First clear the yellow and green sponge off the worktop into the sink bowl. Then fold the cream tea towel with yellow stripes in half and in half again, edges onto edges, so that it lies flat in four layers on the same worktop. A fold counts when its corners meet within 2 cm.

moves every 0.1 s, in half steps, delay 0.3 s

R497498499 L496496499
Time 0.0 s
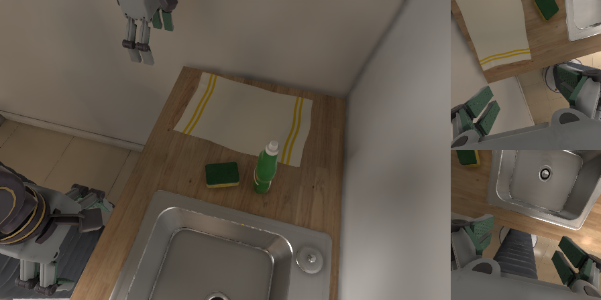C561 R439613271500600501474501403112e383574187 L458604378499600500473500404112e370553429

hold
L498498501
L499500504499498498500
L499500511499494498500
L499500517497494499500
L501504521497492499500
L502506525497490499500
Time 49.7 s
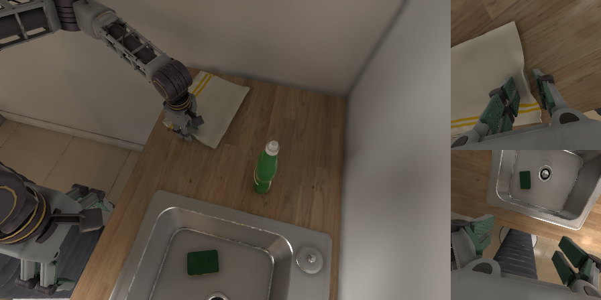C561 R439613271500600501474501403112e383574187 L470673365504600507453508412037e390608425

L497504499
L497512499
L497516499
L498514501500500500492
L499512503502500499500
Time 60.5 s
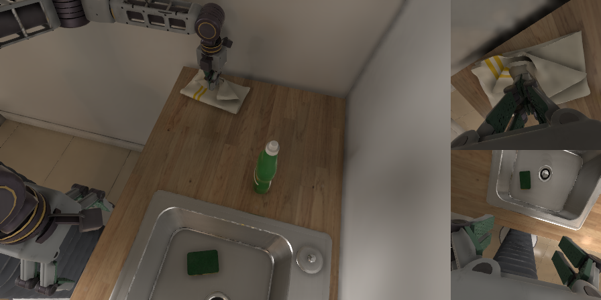C561 R439613271500600501474501403112e383574187 L490673413501600500588500453000e389607426

L497494499
hold
hold
L497494499500500500519
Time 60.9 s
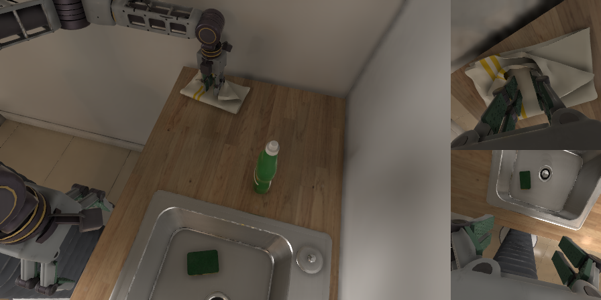C561 R439613271500600501474501403112e383574187 L490674413500600500588500453037e389608425

L497496499
L497498499500500500530
L499502503
L499502504499500498530
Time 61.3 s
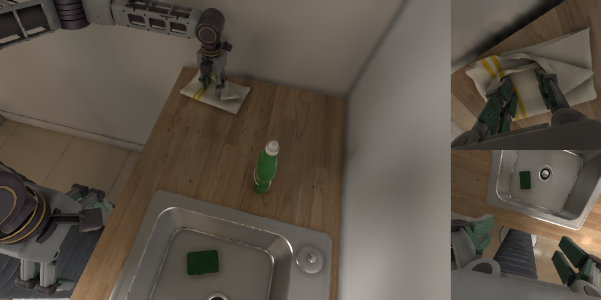C561 R439613271500600501474501403112e383574187 L490674414500600500588500453053e389608425

L502504506
L503506509500500500529
L503508509
L501508510
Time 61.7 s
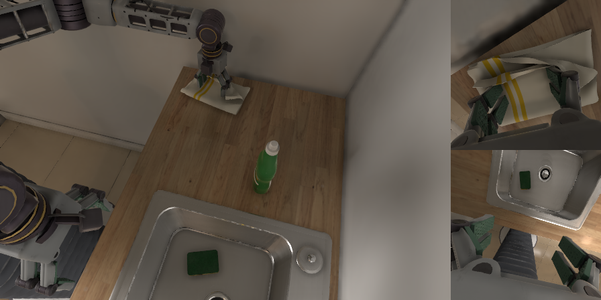C561 R439613271500600501474501403112e383574187 L491676415501600500588499453094e389608425

L504504511
L504498511
hold
hold
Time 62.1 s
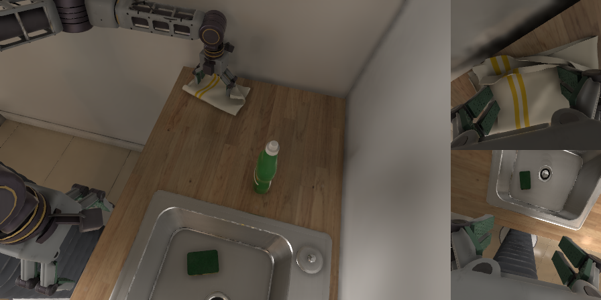C561 R439613271500600501474501403112e383574187 L492678417500600500588500453112e391609424

hold
hold
L497476499
L497456499
L496436499e505480503
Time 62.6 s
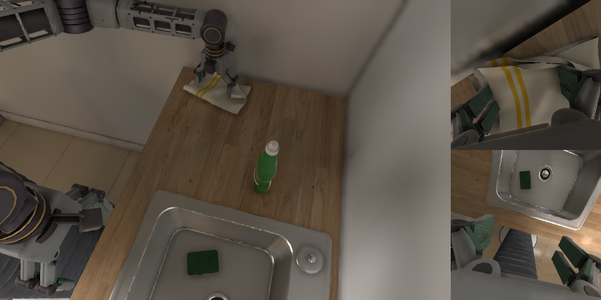C561 R439613271500600501474501403112e383574187 L492678418500600500588500453112e391610423

L496428499
L496434499
L497452497
L497474499
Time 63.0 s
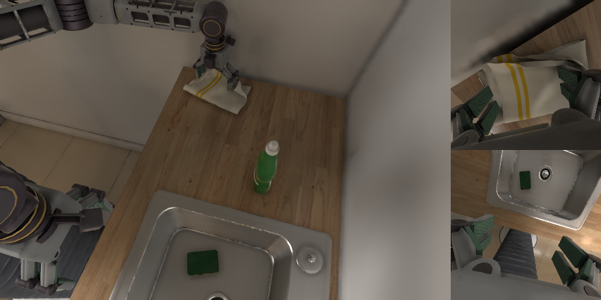C561 R439613271500600501474501403112e383574187 L492668418500600500588500453112e391605425

hold
hold
hold
hold
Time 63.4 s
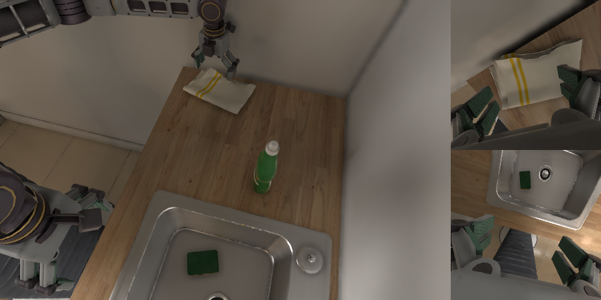C561 R439613271500600501474501403112e383574187 L492660418501600500588500453112e391604425

L500498500500514500493
L503498503502528499486
L505498503502534499500
L505498503502534499493
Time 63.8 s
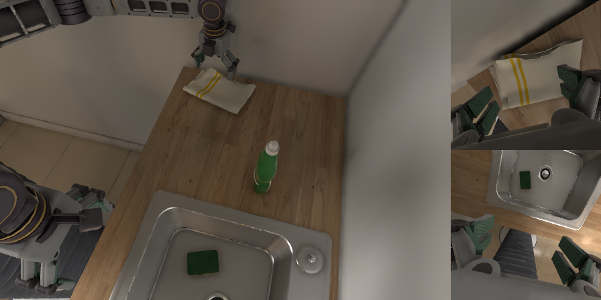C561 R439613271500600501474501403112e383574187 L492660418500600500587500451112e391604425

L506498504502534499500
L506498504500534500492
L505500503500534500500
L505500503502534499493
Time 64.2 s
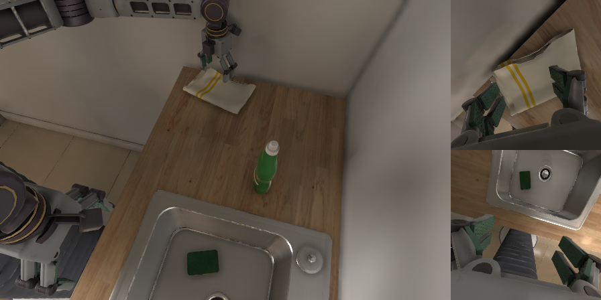C561 R439613271500600501474501403112e383574187 L494661420500600501570500429091e393605424

L505498503502534499500
L505498503502534499493
L506498504502534499500
L505498503502534499492
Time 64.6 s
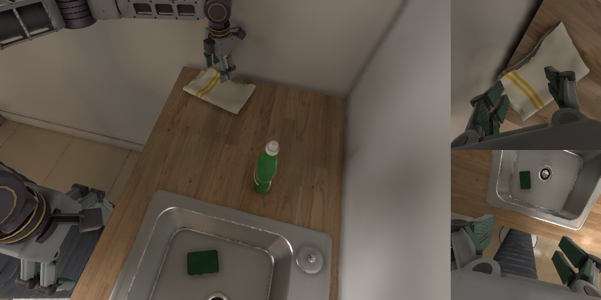C561 R439613271500600501474501403112e383574187 L496662420500600501549501413078e395606422

L505498503500534500500
L506500504500534500493
L506500504502534499500
L503498503502534499493
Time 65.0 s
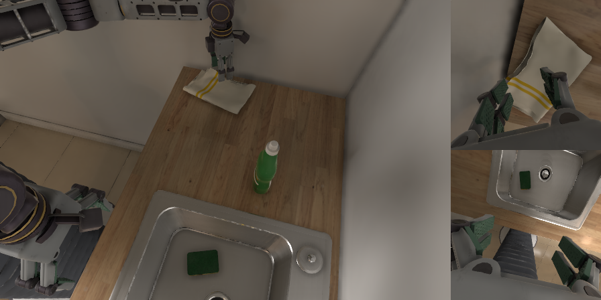C561 R439613271500600501474501403112e383574187 L498662421501600502528501404064e396606421

L505498503502534499500
L505498503502534499493
L505498503502534499500
L505498503502534499493e516496486
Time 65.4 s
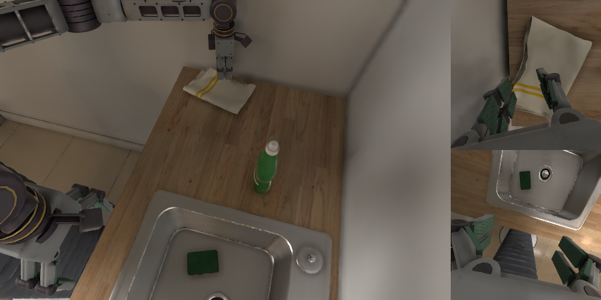C561 R439613271500600501474501403112e383574187 L500663423501600502502502400051e398606420

L505500503500534500500
L505498503500532500500
L501498502502520499500
hold
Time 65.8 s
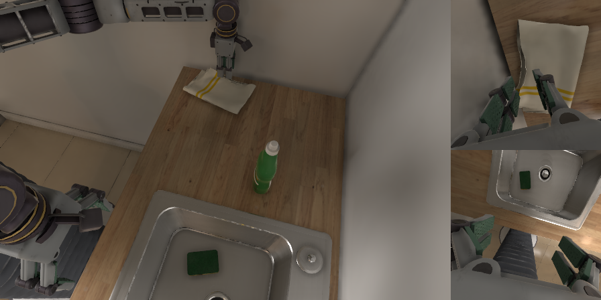C561 R439613271500600501474501403112e383574187 L502664424501600503476503403037e399606418

L496496499
L495496497500500500500
L497498497500502500497
L505510496500508500500
